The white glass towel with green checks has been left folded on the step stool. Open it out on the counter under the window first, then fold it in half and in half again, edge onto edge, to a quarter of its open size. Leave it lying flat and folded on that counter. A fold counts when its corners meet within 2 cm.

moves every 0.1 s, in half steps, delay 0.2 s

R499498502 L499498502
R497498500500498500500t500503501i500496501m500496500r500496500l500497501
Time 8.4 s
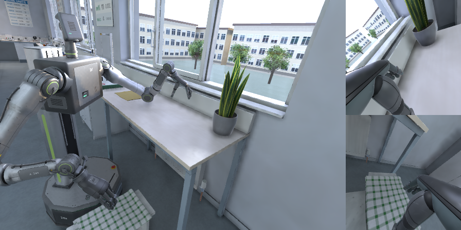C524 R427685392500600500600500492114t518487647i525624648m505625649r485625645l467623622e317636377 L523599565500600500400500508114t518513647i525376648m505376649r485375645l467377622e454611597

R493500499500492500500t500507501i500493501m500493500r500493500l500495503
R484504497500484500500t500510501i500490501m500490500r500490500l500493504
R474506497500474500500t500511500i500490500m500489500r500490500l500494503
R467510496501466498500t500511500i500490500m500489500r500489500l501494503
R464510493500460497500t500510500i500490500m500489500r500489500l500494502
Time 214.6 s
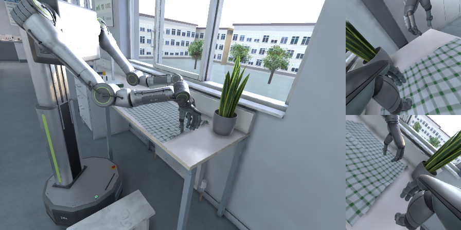C524 R526606448497600496564505577044t518525648i525587649m505587649r485588645l467590630e430560425 L530616516499600500428499570046t518476648i525413649m505413649r485412645l467409630e432569563

L519534480
L508534491
L500528500498500499500
L497518503
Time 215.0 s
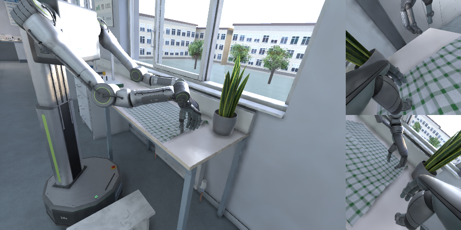C524 R526606448497600496564505577044t518525648i525587649m505587649r485588645l467590630e430560425 L536622510500600500431500573046t518476648i525413649m505413649r485412645l467409630e440560558

L497508503
hold
hold
hold
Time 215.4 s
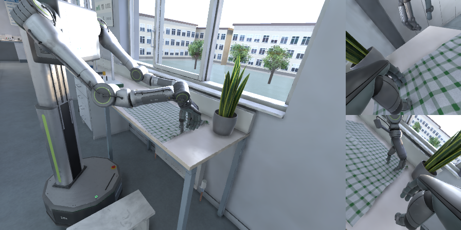C524 R526606448497600496564505577044t518525648i525587649m505587649r485588645l467590630e430560425 L537626509501600499431501573046t518476648i525413649m505413649r485412645l467409630e441559558

hold
hold
R497498503 L495498503
R499498504 L493498505
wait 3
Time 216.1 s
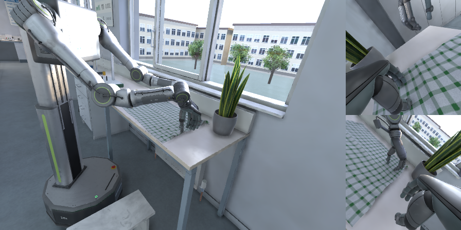C524 R526606448497600496564505577044t518525648i525587649m505587649r485588645l467590630e430560426 L536626510501600499431501573046t518476648i525413649m505413649r485412645l467409630e441560558

L499500502
L497502500
L496502502
hold
hold
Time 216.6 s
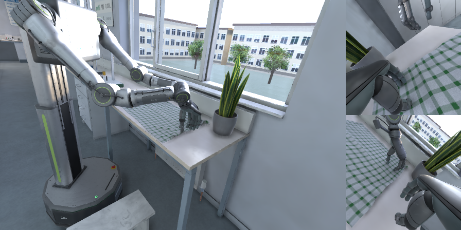C524 R526606448497600496564505577044t518525648i525587649m505587649r485588645l467590630e430560426 L537627510501600499431501573046t518476648i525413649m505413649r485412645l467409630e441560558

hold
L496500502
hold
L497500500
hold
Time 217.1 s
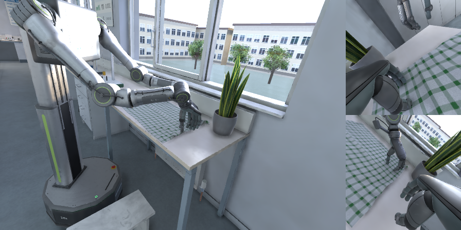C524 R526606448497600496564505577044t518525648i525587649m505587649r485588645l467590630e430560426 L536627510501600499431501573046t518476648i525413649m505413649r485412645l467409630e441560558

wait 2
L496498502
L496500502
hold
Lt501500499
hold
Li500499500
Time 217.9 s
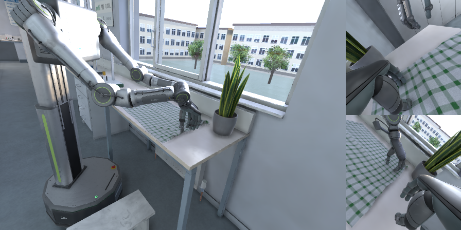C524 R526606448497600496564505577044t518525648i525587649m505587649r485588645l467590630e430560426 L536628510501600499431501573046t518476648i525413649m505413649r485412645l467409630e441559558

hold
Lt500499501i500502500m500502500r500501500l500503500
Lt500496501i500505500m500505500r500505500l500506500
hold
Lt500495500i500506500m500505500r500505500l500506500
Lt500494500i500505500m500505500r500505500l500505500
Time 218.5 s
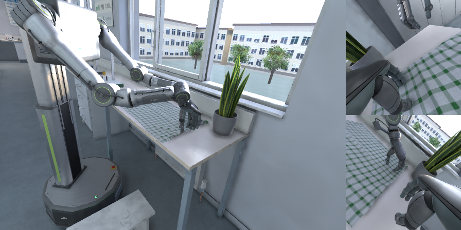C524 R526606448497600496564505577044t518525648i525587649m505587649r485588645l467590630e430560426 L536628510501600499431501573043t518476648i525415649m505415649r485413645l467412630e441559558

Lt500494500i500505500m500505500r500505500l500505500
Lt500494500i500506500m500505500r500505500l500505500
Lt500493499i500506500m500505500r500505500l500505500
Lt500492499i500506500m500505500r500505500l501505500
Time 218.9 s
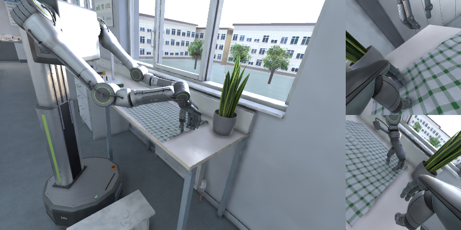C524 R526606448497600496564505577044t518525648i525587649m505587649r485588645l467590630e430559426 L536628510500600499431501573033t518472649i525421649m505421649r485420645l467419630e441559558

Lt500492499i500506500m500505500r500505500l501505500
Li500506500m500505500r500505500l500505500
Lt500495500i500507500m500505500r500505500l500504500
Lt500495500i500507499m500505500r500505500l500504500
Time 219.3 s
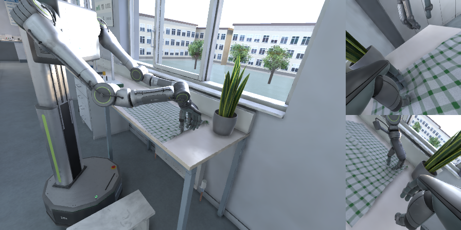C524 R526606448497600496564505577044t518525648i525587649m505587649r485588645l467590630e430559426 L537628510501600499431501573021t518466648i525428650m505427649r485426645l467425630e441559558

Lt500495500i500508499m500505500r500505500l500505500
Lt500494500i500507499m500505500r500505500
Lt500494500i500506500m500505500r500505500l500505500
Lt500493499i500505499m500505500r500505500l500505500
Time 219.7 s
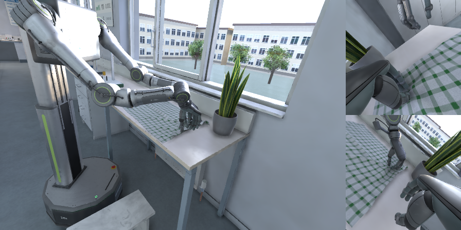C524 R526606448497600496564505577044t518525648i525587649m505587649r485588645l467590630e430560426 L536628510501600499431501573010t518462648i525435649m505433649r485433645l467431630e441559558

Lt500492499i500504499m500505500r500505500l500505500
Lt500492499m500505500r500505500l500505500
Lr500504500
Lt500492499
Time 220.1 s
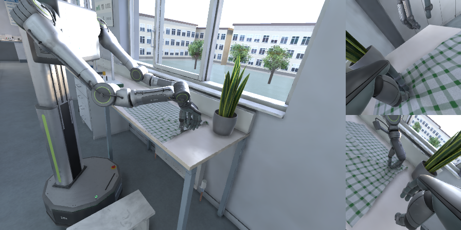C524 R526606448497600496564505577044t518525648i525587649m505587649r485588645l467590630e430559426 L536628510500600499431501573000t518457649i525441649m505440649r485439645l467437630e441559558

Lt500492499
Lt500492499
Li499500500
Lt502481493i499508497m500505497
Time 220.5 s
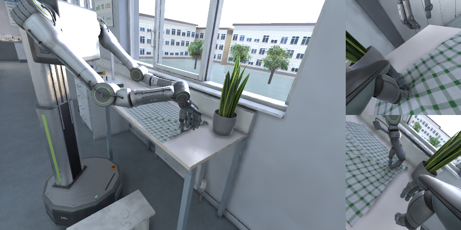C524 R526606448497600496564505577044t518525648i525587649m505587649r485588645l467590630e430559426 L536628510500600499431501573000t518454649i525441649m505443650r485443645l467440630e441559558

Lt504467485i498516493m501509495
Lt506458477i498522489m501512493
hold
Li500524489
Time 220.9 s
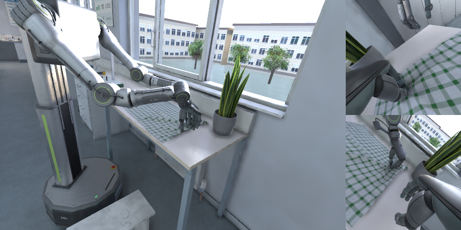C524 R526606448497600496564505577044t518525648i525587649m505587649r485588645l467590630e430559426 L536628510501600499431501573000t517449648i524441649m505443649r485443645l467440630e441559558

Lt507462479
hold
hold
L496500502
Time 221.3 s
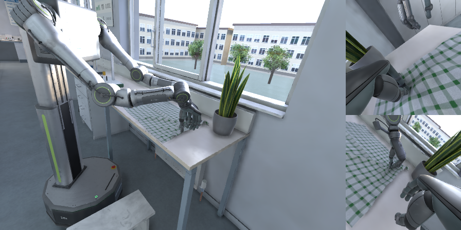C524 R526606448497600496564505577044t518525648i525587649m505587649r485588645l467590630e430560426 L537628510501600499431501573000t517447647i526440650m505443649r485443645l467440630e441559558

hold
hold
L495496503
L495488503
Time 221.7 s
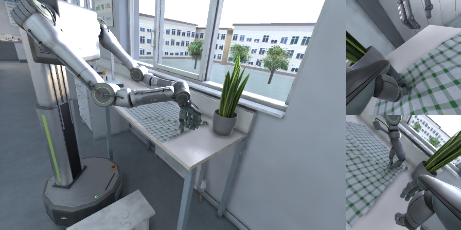C524 R526606448497600496564505577044t518525648i525587649m505587649r485588645l467590630e430560426 L537628510501600499431501573000t517447647i526440650m505443649r485443645l467440630e441559558

L493476505
L493464505
L492456506
L492454506
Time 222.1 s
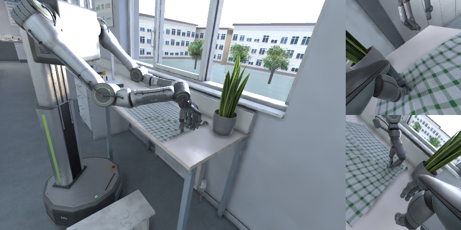C524 R526606448497600496564505577044t518525648i525587649m505587649r485588645l467590630e430560426 L536626510501600499431501573000t517447647i526440650m505443649r485443645l467440630e441560558

L492454506
L493458505
L496466505t501503501i499500500m500497500r500496500l500496500
L496476505i500499500m499496500
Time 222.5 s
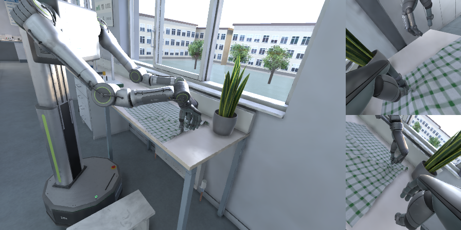C524 R526606448497600496564505577044t518525648i525587649m505587649r485588645l467590630e430560426 L535618511501600499431501573000t517447647i526440650m505443649r485443645l467440630e439562559

L497486503i500499500
L496492502t501499499i500500499
Lt501499499i500498500
hold
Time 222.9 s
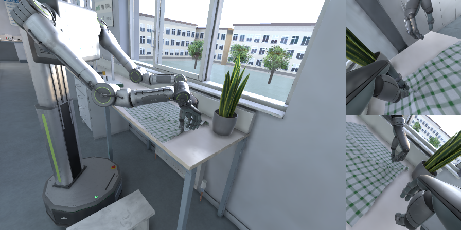C524 R526606448497600496564505577044t518525648i525587649m505587649r485588645l467590630e430560426 L535614512501600499431501573000t516452649i525441649m504439649r485439645l467436630e439563560

Lt501497499i500498500m500501500
Lt502495499
hold
Lt502496499
Lt502497499i501497501
Lm501500500
hold
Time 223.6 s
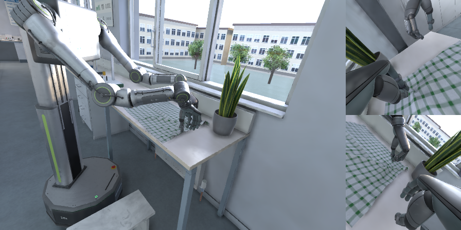C524 R526606448497600496564505577044t518525648i525587649m505587649r485588645l467590630e430560426 L535614512501600499431501573000t516452648i525442649m504439649r485439645l467436630e439563560

Lt501497499i500498500
Lt501497499
Lm500501499
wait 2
Lt501496499
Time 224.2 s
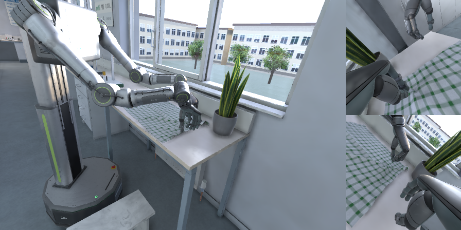C524 R526606448497600496564505577044t518525648i525587649m505587649r485588645l467590630e430560426 L535614511501600499431501573000t516452648i526442649m505440649r485439645l467436630e439563560

hold
hold
hold
hold
hold
hold
hold
hold
Li501497500
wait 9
L496498499t501498499i501493502m500499500r500499500l500499500
L493500496t501508500i501486502m500490501r499489501l498490502
L487502494500502500500t501524500i503470503m500481501r500480501l498481502
L482502490t501531500i500472500m500470501r500469500l500471500
L478504489500504500500i499477498m500477499r501477499
L475504487m500485499
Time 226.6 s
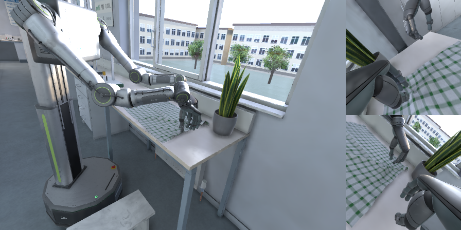C524 R526606448497600496564505577044t518525648i525587649m505587649r485588645l467590630e430560426 L534615511501600499432501573024t517466648i528421652m505426650r485424646l465422632e438563560

L475506487i499495499l501495499
L476506485500502500500m500498500r500499500
L476506485500504500500i499500500
L475506487
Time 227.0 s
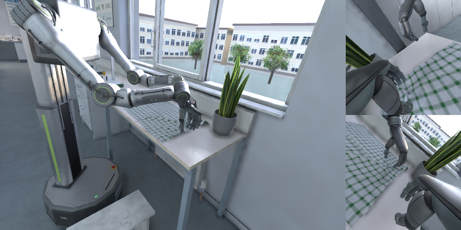C524 R526606448497600496564505577044t518525648i525587649m505587649r485588645l467590630e430560426 L530616508501600499433501574060t517483647i526405650m505406649r486406645l467404630e435566558

L475506487t501499500i499501499
L476506488500502500500
L479508488t501499501
L482510490500504500500
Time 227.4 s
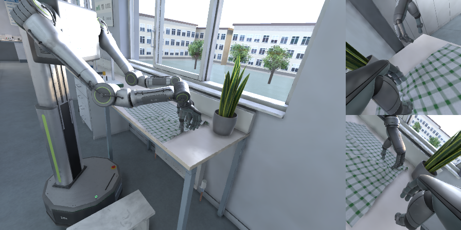C524 R526606448497600496564505577044t518525648i525587649m505587649r485588645l467590630e430560426 L526617505501600499434501575059t517483647i525406649m505406649r486406645l467404630e432568556

L487514494
L491518498
L494520501
L497522500
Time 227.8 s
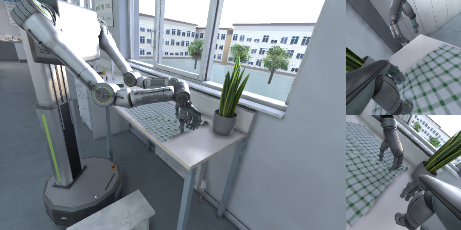C524 R526606448497600496564505577044t518525648i525587649m505587649r485588645l467590630e430560426 L524620504500600499435501576059t518482648i525406649m505406649r486406645l467404630e430569555

L497522500
L499520502
L499514502
L497508503
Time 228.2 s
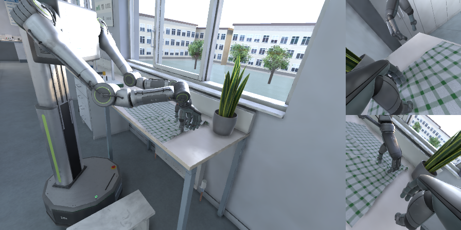C524 R526606448497600496564505577044t518525648i525587649m505587649r485588645l467590630e430560426 L524624503500600499435501576058t518482648i525406649m505406649r486406645l467404630e429570555

hold
L496500502
hold
hold
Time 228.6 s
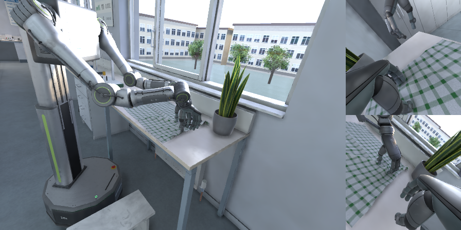C524 R526606448497600496564505577044t518525648i525587649m505587649r485588645l467590630e430560426 L524626503500600499435501576058t518482648i525406649m505406649r486406645l467404630e430570555

hold
L499500502
L499504502
hold
L496502502
hold
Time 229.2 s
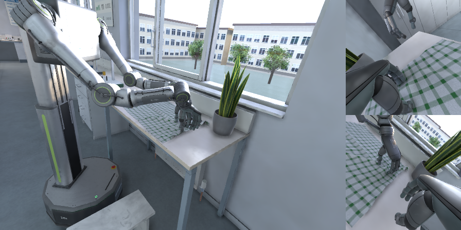C524 R526606448497600496564505577044t518525648i525587649m505587649r485588645l467590630e430560426 L524627503501600499435501576058t518482648i525406649m505406649r486406645l467404630e430570555

hold
L497500500
L499502502
L499502502
hold
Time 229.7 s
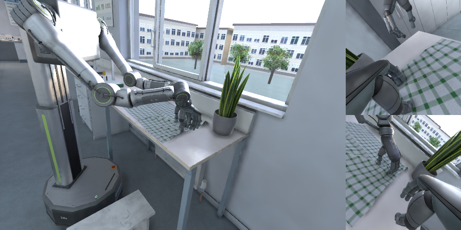C524 R526606448497600496564505577044t518525648i525587649m505587649r485588645l467590630e430560426 L524627503501600499435501576058t518482648i525406649m505406649r486406645l467404630e429570555

hold
hold
Lt499499499
L496502502
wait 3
Lt500497500i500503500m500503500r500503500l500503500
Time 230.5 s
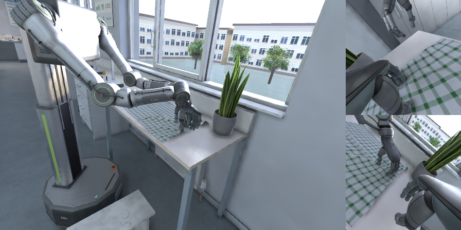C524 R526606448497600496564505577044t518525648i525587649m505587649r485588645l467590630e430559426 L524628503500600500435501576058t518482647i525406649m505406649r486406645l467404630e430570555

Lt500495500i500504500m500505500r500505500l500505500
Li500504500
Li500504500m500505500r500505500l500505500
Lt500496500i500504500m500505500r500505500l500505500
Li500504500r500505500l500505500
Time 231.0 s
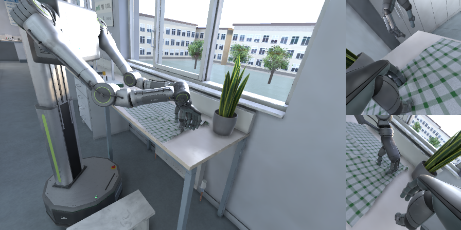C524 R526606448497600496564505577044t518525648i525587649m505587649r485588645l467590630e430559426 L524628503500600500435501576051t518479647i525410649m505411649r486410645l467408630e430570555

Lt500496500i500504500m500504500r500505500l500505500
Li500504500m500504500r500505500l500505500
Lt500496500i500504500m500504500r500505500l501505500
Lt500496500i500504500m500504500r500505500l501505500
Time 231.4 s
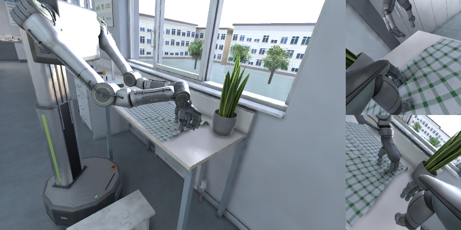C524 R526606448497600496564505577044t518525648i525587649m505587649r485588645l467590630e430559426 L524628503500600500435500576044t517477648i525415649m505416649r486417645l467415630e430569555

Lt500496500i500504500m500504500r500505500l500505500
Lt500495500i500504500m500504500r500505500l500505500
Li500504500m500504500r500505500l500505500
Lt500495500i500504500m500504500r500505500l500505500
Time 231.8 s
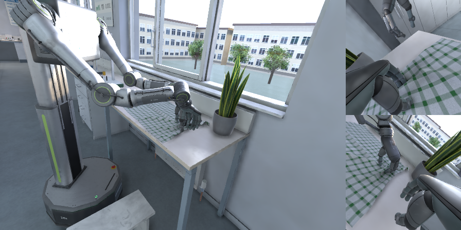C524 R526606448497600496564505577044t518525648i525587649m505587649r485588645l467590630e430559426 L524628503500600500435500576037t517475648i525420649m505421649r486423645l467421630e430569555

Lt500495500i500504500m500504500r500505500l500505500
Lt500494500i500504500m500505500r500505500l500505500
Lt500494500i500504500m500505500r500505500l500505500
Lt501494500i500504500m500505500r500505500l500505500
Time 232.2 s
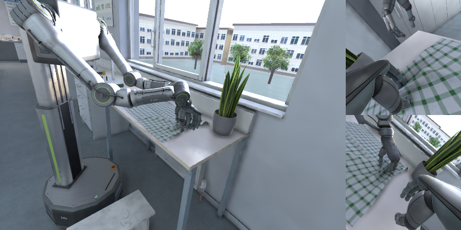C524 R526606448497600496564505577044t518525648i525587649m505587649r485588645l467590630e430559426 L524628503500600500435500576028t517471648i525424649m505426649r486429645l467427630e430569555

Lt501494500i500504500m500505500r500505500l500505500
Lt500493500i500504500m500505500r500505500l500506500
Lt500493500i500504500m500505500r500505500l500506500
Lt500493500i500504500m500505500r500505500l500506500
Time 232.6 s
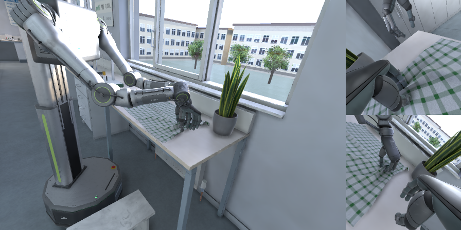C524 R526606448497600496564505577044t518525648i525587649m505587649r485588645l467590630e430559426 L524628504500600500435500576018t518466648i525429649m505432649r486435645l467433630e430569555

Lt500492499i500505500m500505500r500505500
Lt500492499i500505500m500505500
Lt500492499i500505500m500505500
Li500505500m500505500
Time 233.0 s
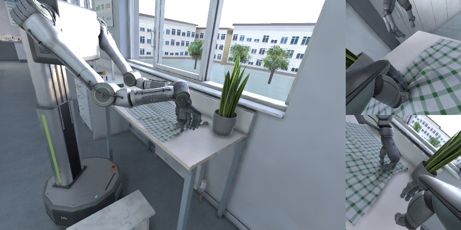C524 R526606448497600496564505577044t518525648i525587649m505587649r485588645l467590630e431559426 L524628503500600500435500576005t517459648i525434649m505438649r486441645l467440630e430569555

Lt500494500i500505500
Lt500498500i500506499
Lt502482494i500509496m500505497
Lt504467486i498518493m501509495
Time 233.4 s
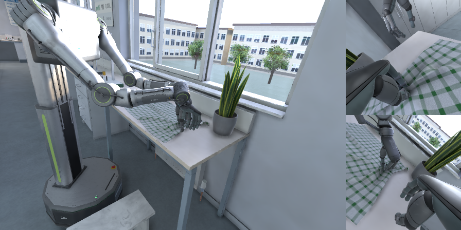C524 R526606448497600496564505577044t518525648i525587649m505587649r485588645l467590630e431559426 L524627503501600499435501576000t517457649i525438650m505442650r486443645l467440630e430569555

Lt506456478i498523489m501512493
L497502503i498524489
hold
hold
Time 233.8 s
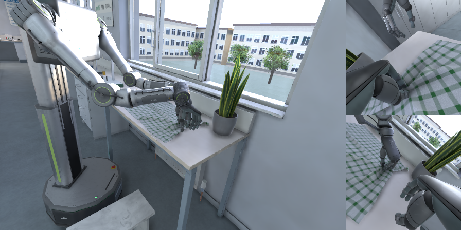C524 R526606448497600496564505577044t518525648i525587649m505587649r485588645l467590630e430559426 L524628503501600499435501576000t517454648i523439650m504443649r486443645l467440630e430570554

hold
L496494502
L496482505
L495464509
L495446512
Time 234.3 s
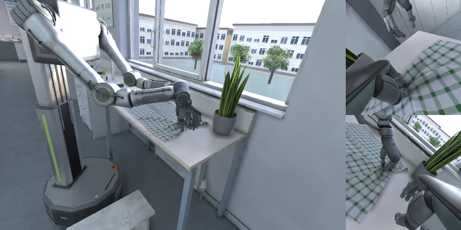C524 R526606448497600496564505577044t518525648i525587649m505587649r485588645l467590630e430559426 L524628504501600499435501576000t518452648i526439650m503444649r486443645l467440630e430570555

L496434515
L496430515
L498428514
L498428514
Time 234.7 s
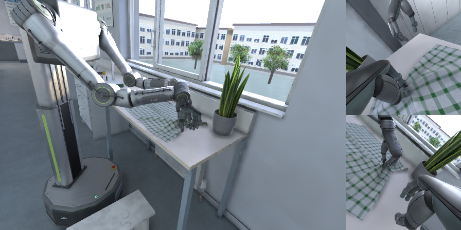C524 R526606448497600496564505577044t518525648i525587649m505587649r485588645l467590630e430560426 L523620505501600499435501576000t518452648i526439650m503443649r486443645l467440630e429570556

L498430514
L496434515
L497448510
L496462507
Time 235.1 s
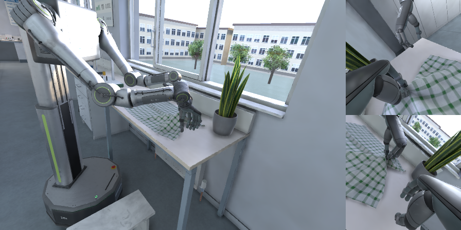C524 R526606448497600496564505577044t518525648i525587649m505587649r485588645l467590630e430559426 L523608507501600499435501576000t518452648i526439650m503444649r486443645l467440630e430570557

L497478503
L497490503
hold
hold
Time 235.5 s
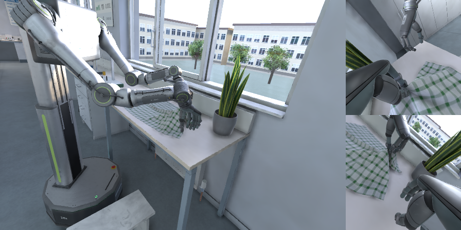C524 R526606448497600496564505577044t518525648i525587649m505587649r485588645l467590630e430559426 L523600509501600499435501576000t518452648i526439650m503444649r486443645l467440630e432569558

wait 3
L499498502
hold
hold
R495500506t500502500i500496500m500497500r500496500l500496500
R493504515501498498500t500504500i500495500m500495500r500494500l500495500
R487510525504496498500i500495500r500494500l500495500
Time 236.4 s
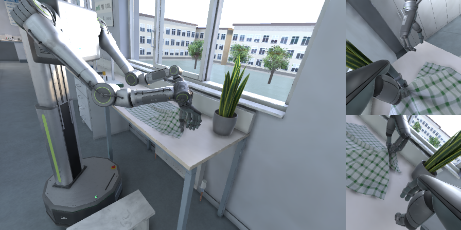C524 R526606448497600496564505577044t518525648i525587649m505587649r485588645l467590630e430560426 L523600509500600499435501576000t518452648i526439650m503444649r486443645l467440630e432569558

R485516534505492497500t500503500i500495500m500495500r500494500l500495500
R481520541507492495500t500503500i500495500m500495500r500494500l500495500
R481522544507490495500t500503500i500495500r500494500l500495500
R480524546507490495500t500503500i500495500m500495500r500494500l500495500
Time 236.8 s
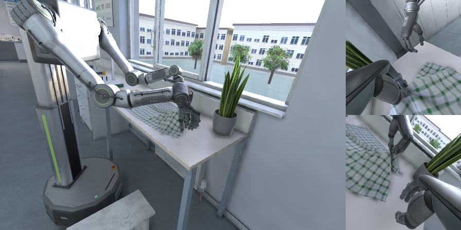C524 R525608452498600498562503579035t518529648i525581649m505582649r485581645l467584630e429561427 L523600509500600499435501576000t518452648i526439650m503444649r486443645l467440630e432569558

R480524546507490495500t500504500i500495500m500495500r500494500l500495500
R480526543505492497500t500504500i500495500m500495500r500494500l500495500
R481524539505492497500t500504500i500494500m500495500r500494500l500495500
R480528533t500504500i500494500m500495500r500494500l501495500
